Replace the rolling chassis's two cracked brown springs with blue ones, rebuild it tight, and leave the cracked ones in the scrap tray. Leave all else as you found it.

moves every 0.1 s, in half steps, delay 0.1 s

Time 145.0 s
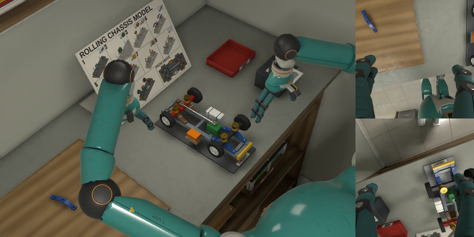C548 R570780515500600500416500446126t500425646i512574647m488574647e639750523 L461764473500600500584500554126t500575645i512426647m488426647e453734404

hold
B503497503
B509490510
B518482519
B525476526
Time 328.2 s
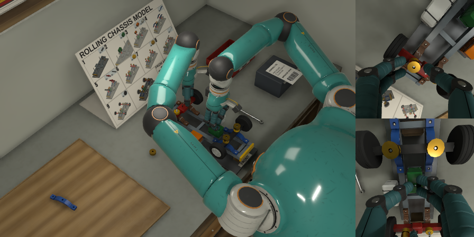C548 R526803520499600500438500421004t500489645i512510646m488510646e581748572 L503802547501600500496500400029t500524646i512477647m488477647e483753476

Rm500501500 Li500500499
Lt500495500i500505500m500504500
Li500505500m500505500
Lt500495500i500505500m500505500
Lt500495500i500506500m500505500
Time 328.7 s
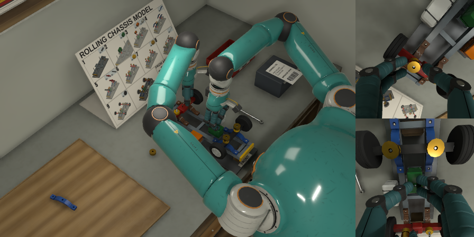C548 R526803520499600500438500422004t500489645i512510646m488510646e581748572 L503802547501600500496500400023t500520646i512480647m488480647e483753476

Lt500495500i500505500m500505500
Lt500495500i500505500m500505500
Lt500500499i500500499m500505500
Lt500492497i500506498m500505498
Lt500481491i500515494m500513494
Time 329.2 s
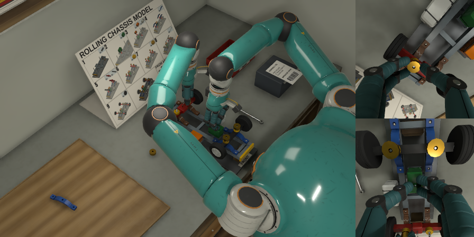C548 R526803520499600500438500422004t500489645i512510646m488510646e581748572 L503802547501600500496500400015t500517646i512484647m488485647e483753476

Lt500472485i500522490m500520490
hold
Lt500474486m500518492
Rt500495503 L500500502i500522491
L500500502500496500500
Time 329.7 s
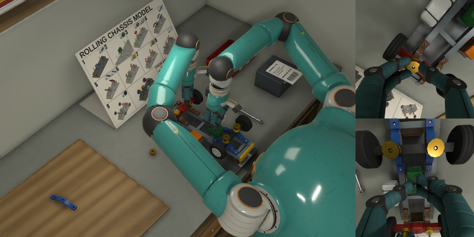C548 R526803520499600500438500422004t500489645i512510646m488510646e581748572 L503802547501600500496500400011t500515645i512485646m488488646e483753476

L500500502500478500500
L502500502500454500500t500472484i500524488m500519491
L502500502500424500500t500471483i500525488m500520490
L502500504500400500500
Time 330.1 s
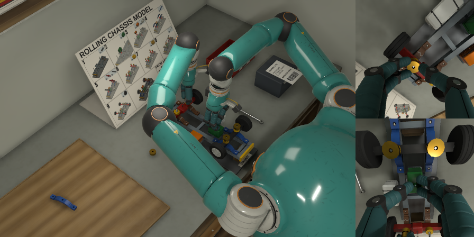C548 R526803520499600500438500422004t500489645i512511647m488510646e581748572 L503802547500600500513500401011t500515645i512486647m488488646e483753476

L502500506500390500500
L502500506500386500500
L500500506500386500500
L500500506500388500500
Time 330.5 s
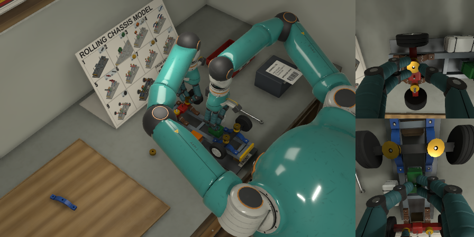C548 R526803520499600500438500422004t500489645i512511647m488510646e581748572 L504802547500600500579500439011t500515645i512486646m488488645e483752476

L500500506500388500500
L499500506500386500500e504486502
L499500506500386500500
L497498506500388500500
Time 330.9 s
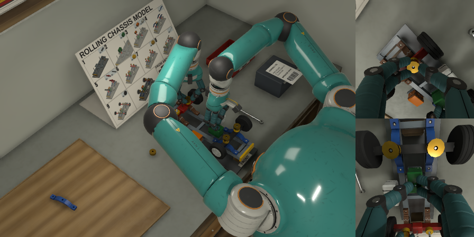C548 R526803520499600500438500422004t500489645i512511647m488510646e581748572 L504802547500600500598500519011t500514645i512486646m488488645e484750476

L495498506500388500500
L495500506502388500500
L494500504502388500500
L492500505500388500500
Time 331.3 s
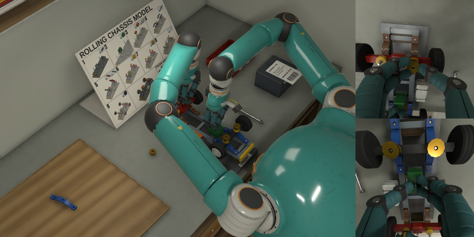C548 R527803520499600500438500422004t500489645i512511647m488510646e581748572 L504802548500600500552500585011t500514644i512485647m488488645e485749476

Rt500494502 L492500505500386500500
L492500503500388500500
L492500501500386500500
Ri500504502 L492500501500388500500
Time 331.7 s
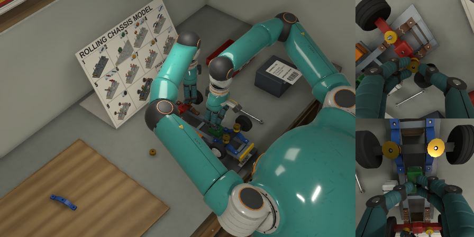C548 R526803520499600500438500422004t500489645i512510646m488510646e581748572 L504802548500600500471500596011t500514644i512486647m488488645e485747476

L492500499500386500500
Ri500504503 L494500499500388500500
Rt500495503 L494500497500388500500
L496500496500388500500
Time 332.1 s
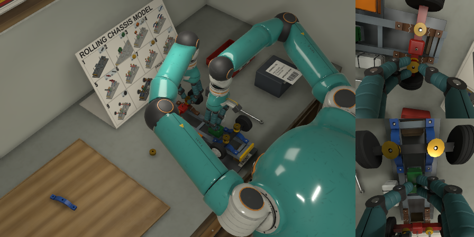C548 R526803520499600500438499422004t500489645i512510646m488510646e581748572 L503802548500600500410500543011t500514644i512486647m488488645e485746476

L498502496498388500500e504480496
L498500496498386500500e504482498
L500500496498388500500e504484498
L500500498500392500500t500472484i500526487m500520491
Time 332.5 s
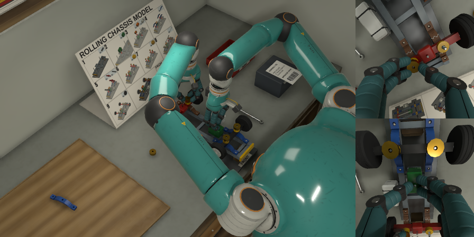C548 R526803520499600500438499422004t500489645i512510647m488510646e581748572 L503802548500600500408500461011t500514644i512486647m488488645e485743475

L502500498500412500500
L502500498500434500500
Ri500505502 L500500500498466500500
hold
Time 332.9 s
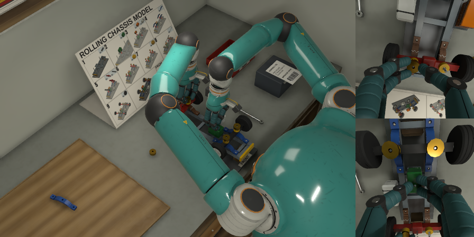C548 R526803520499600500438499422004t500489645i512510647m488510646e581748572 L503802547500600501451501413011t500514644i512486646m488488646e486740474

Rt500496502 L500500500500498500500
L500500500500500500500
hold
Lt500478490i500520491m500515494
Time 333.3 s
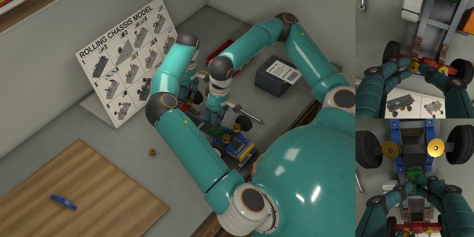C548 R526803520499600500438500422004t500489645i512510647m488510646e581748572 L503802547500600500456500410011t500514644i512486647m488488646e486740474

Lt500492497i500507497m500505498
Rt500495502 L500496500t500501500i500499500m500499500
L500490500500504500500t500502500i500498500m500498500
L500484500500512500500t500503500i500498500m500498500
L500484500500530500500t500504500i500497500m500497500
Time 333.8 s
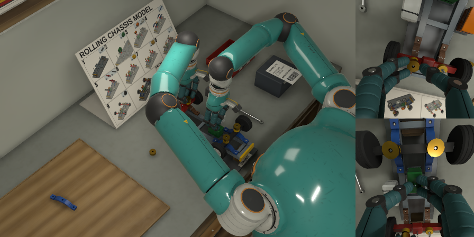C548 R526803520499600500438499422004t500489645i512510647m488510646e581748572 L503800547500600500454500411015t500516645i512483647m488485646e486739474

L498492502500550500500t500506500i500494500m500493500
L496498502498578500500t500505500
L496500502498600500500
L498502504500608500500t500502500
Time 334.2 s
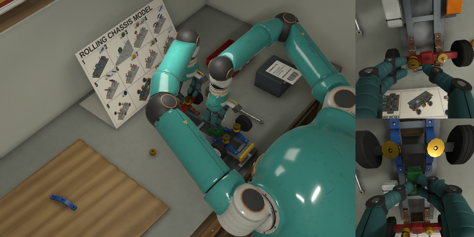C548 R526803520499600500438499422004t500489645i512510646m488510646e581748572 L503798547500600500419500441027t500522645i512478647m488479646e486740474

L498504504500610500500
L496504504500610500500
L498502504500612500500
L498502504500612500500m500499501
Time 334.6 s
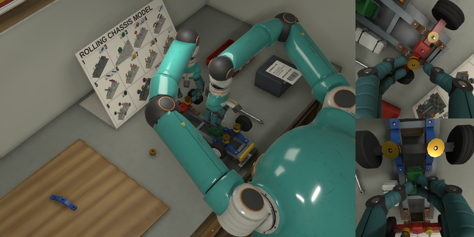C548 R526803520499600500438499422004t500489645i512510646m488510646e581748572 L503798547500600500402500519029t500524645i512477647m488478646e485743475

Rt500496503 L498502504500612500500
L500502504500612500500m500499500
L502502504500612500500
L500500504500610500500
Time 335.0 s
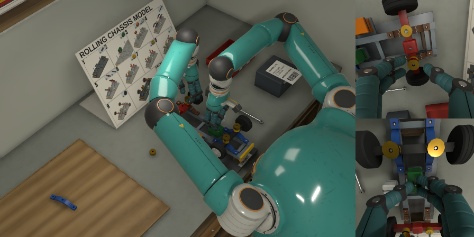C548 R527803520499600500438500422004t500489645i512511647m488510646e581748572 L503798548500600500448500586029t500524645i512477647m488477647e485745476

L500500502500612500500
L500502502500612500500
L502502502500610500500
Rt500495502 L500502502500610500500
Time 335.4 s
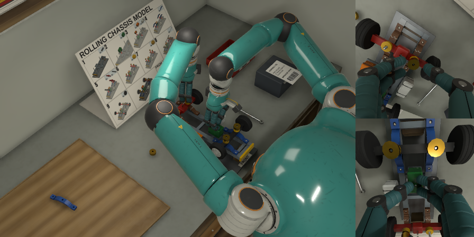C548 R527803520499600500438500422004t500490645i512511647m488510646e581748572 L504798548500600500528500596030t500524645i512477647m488477646e485747476

L500500500500612500500
Rt500494502 L500500498500612500500
Ri500504502 L500500498500612500500
L498502500500610500500
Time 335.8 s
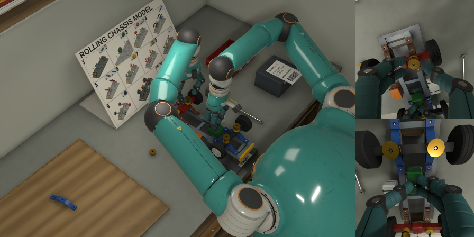C548 R526803520499600500438500422004t500489645i512510647m488510646e581748572 L504798548500600500590500543030t500524645i512477647m488477646e485749476

Ri500504502 L498504500500610500500
L500502500500612500500
Rt500495503 L498502500500612500500
L498504500500612500500
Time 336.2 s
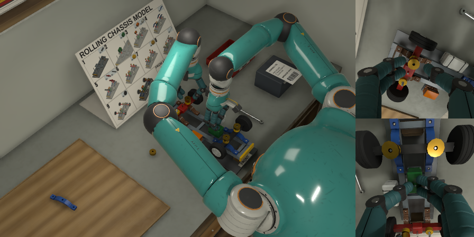C548 R526803520499600500438500422004t500489645i512510646m488510646e581748572 L504798547500600501593500463030t500524645i512477647m488477646e484750476

L498506500500612500500
L498506500500612500500
L496506500498608500500
L496506500498588500500
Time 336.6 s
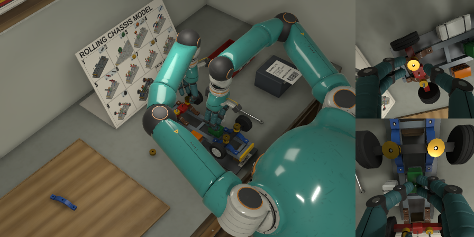C548 R527803520499600500438500422004t500489645i512511646m488510646e581748572 L504799547500600501535501406030t500524645i512477647m488477646e483752476

L498506502500564500500
L498510502500534500500
L498514502
hold
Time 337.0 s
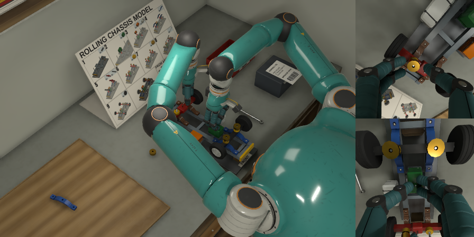C548 R527803520499600500438500422004t500489645i512511646m488510646e581748572 L504801547500600500496500400030t500524645i512477647m488477646e483753476

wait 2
Rt500494503 Lt500496500i500505500m500504500
Ri500503503
Lt500496500i500505500m500504500
Lt500496500i500506499m500504500
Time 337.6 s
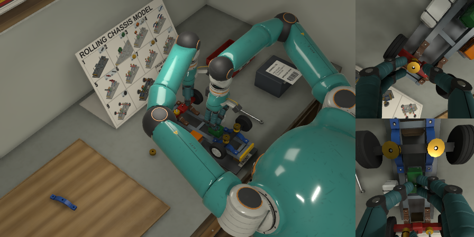C548 R526803520499600500438500422004t500489645i512511647m488510646e581748572 L504801547500600500496500400024t500521645i512480647m488479646e483754476

Lt500496500i500505499m500504500
Ri500504502 Lt500496500i500505500m500504500
Lt500496500i500499500m500504500
Lt500501500i500499500m500502500
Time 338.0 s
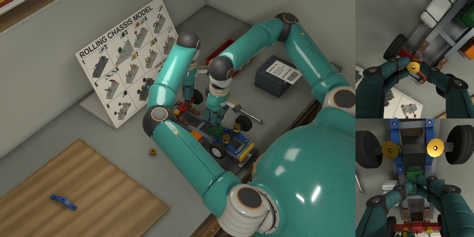C548 R526803520499600500438499422004t500489646i512510647m488510646e581748572 L504801547500600500496500400016t500517646i512484647m488484647e483754476

Rt500495502 Lt500490496i500509496m500508497
L498504502t500481491i500518493m500515494
Lt500485494i500512496m500511496
Ri500505501 Lt500484493i500512496m500512495
Lt500481491i500514495m500514494
Lt500480490i500515494m500515493
Ri500504502
L498502502500488500500m500515494
